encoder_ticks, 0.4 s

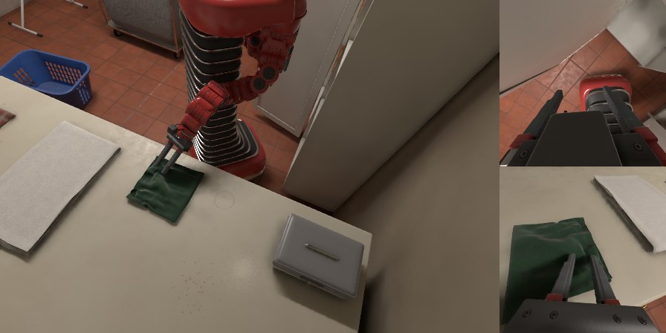R joints 125 14 29 24 35 -31 -155, -464 -503 934, -71 -31 -64, -41 91 1, 29. L joints -6 4 -33 36 -87 -39 -50, 406 169 697, 0 0 -100, 0 -100 0, 80. Torso joints 566. Camera -451 -1032 1750, 29 45 -84, 92 -38 12
3472,2211,2382,2321,2449,1700,284,29,1975,2098,1674,2457,1059,1604,1484,80,566

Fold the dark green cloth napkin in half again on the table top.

3515,2206,2375,2323,2504,1709,242,29,1975,2098,1673,2457,1060,1604,1484,80,566
